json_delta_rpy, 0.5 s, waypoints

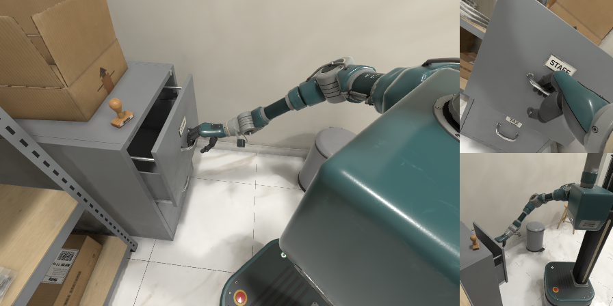R 596 -45 500, 26 51 -82, 55 62 56, 39, tips 15 20 124, 21 75 125, 4 74 125, -12 75 122, -28 78 109. Camera 88 204 1113, 50 -41 -76, -62 -78 2

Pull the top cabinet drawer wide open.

{"arm": {"position": {"x": -63.6, "y": -65.6, "z": -4.0}, "rotation": {"roll": -0.2, "pitch": 0.1, "yaw": -0.2}, "grip": 0.40, "thumb": {"thumb_x": 0.1, "thumb_y": -0.3, "thumb_z": 0.0}, "index": {"index_x": -0.1, "index_y": -2.7, "index_z": 0.1}, "middle": {"middle_x": 0.0, "middle_y": -0.5, "middle_z": 0.1}, "ring": {"ring_x": 0.0, "ring_y": -0.1, "ring_z": 0.0}, "little": {"little_x": 0.0, "little_y": -3.4, "little_z": 0.3}}}
